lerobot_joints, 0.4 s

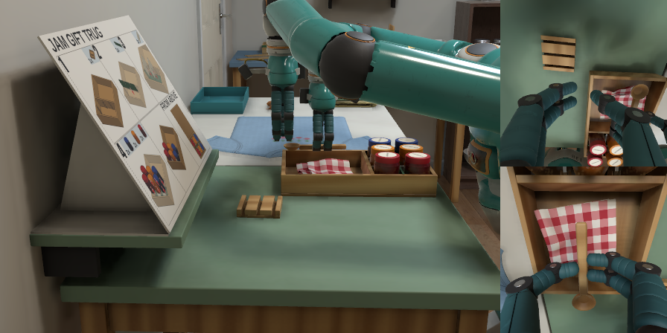R joints 113 74 -62 123 101 -96 -18, 441 -176 70, 1 0 -100, -5 100 0, 8, tips 0 -14 130, 12 12 130, -12 11 131. L joints 132 31 -67 75 -81 103 -15, 519 -58 141, 0 0 -100, -1 -100 0, 18, tips 0 18 146, 12 -17 146, -12 -17 146. Torso joints 307. Base. Camera 505 1112 427, 6 -95 -29, -100 -6 -1
{"right_j1.pos": 112.6, "right_j2.pos": 74.3, "right_j3.pos": -61.6, "right_j4.pos": 122.6, "right_j5.pos": 100.8, "right_j6.pos": -96.2, "right_j7.pos": -17.5, "right_grip.pos": 7, "right_thumb_x.pos": 0.0, "right_thumb_y.pos": -14.2, "right_thumb_z.pos": 129.7, "right_index_x.pos": 11.5, "right_index_y.pos": 11.7, "right_index_z.pos": 130.3, "right_middle_x.pos": -11.5, "right_middle_y.pos": 11.0, "right_middle_z.pos": 130.8, "left_j1.pos": 132.3, "left_j2.pos": 30.8, "left_j3.pos": -67.0, "left_j4.pos": 74.8, "left_j5.pos": -81.0, "left_j6.pos": 103.2, "left_j7.pos": -15.2, "left_grip.pos": 14, "left_thumb_x.pos": 0.0, "left_thumb_y.pos": 17.9, "left_thumb_z.pos": 145.6, "left_index_x.pos": 11.5, "left_index_y.pos": -17.1, "left_index_z.pos": 146.5, "left_middle_x.pos": -11.5, "left_middle_y.pos": -16.9, "left_middle_z.pos": 146.5, "t1.pos": 306.7, "forward.pos": 0.0, "left.pos": 0.0, "turn_left.pos": 0.0}

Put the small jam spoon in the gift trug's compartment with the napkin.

{"right_j1.pos": 111.2, "right_j2.pos": 74.6, "right_j3.pos": -61.5, "right_j4.pos": 127.2, "right_j5.pos": 100.8, "right_j6.pos": -94.7, "right_j7.pos": -13.6, "right_grip.pos": 0, "right_thumb_x.pos": 0.0, "right_thumb_y.pos": -11.9, "right_thumb_z.pos": 128.2, "right_index_x.pos": 11.5, "right_index_y.pos": 9.1, "right_index_z.pos": 129.3, "right_middle_x.pos": -11.5, "right_middle_y.pos": 8.2, "right_middle_z.pos": 129.6, "left_j1.pos": 132.3, "left_j2.pos": 30.8, "left_j3.pos": -67.0, "left_j4.pos": 74.8, "left_j5.pos": -81.1, "left_j6.pos": 103.1, "left_j7.pos": -15.2, "left_grip.pos": 14, "left_thumb_x.pos": 0.0, "left_thumb_y.pos": 18.5, "left_thumb_z.pos": 145.7, "left_index_x.pos": 11.5, "left_index_y.pos": -16.9, "left_index_z.pos": 146.4, "left_middle_x.pos": -11.5, "left_middle_y.pos": -17.0, "left_middle_z.pos": 146.4, "t1.pos": 306.9, "forward.pos": 0.0, "left.pos": -0.1, "turn_left.pos": 0.0}
